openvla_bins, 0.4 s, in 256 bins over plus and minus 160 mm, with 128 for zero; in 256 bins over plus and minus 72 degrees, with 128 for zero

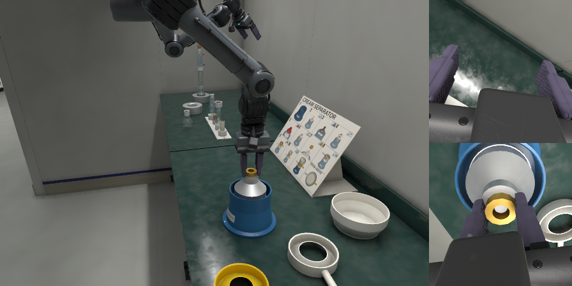R 111 85 916, 2 91 41, 99 -6 9, 35. L 199 -573 1612, 55 53 65, 58 31 -75, 94. Base. Camera 642, -2 -91 -41

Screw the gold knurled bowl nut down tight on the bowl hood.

128 128 128 129 180 151 83 128 128 128 128 128 128 255 128 128 128
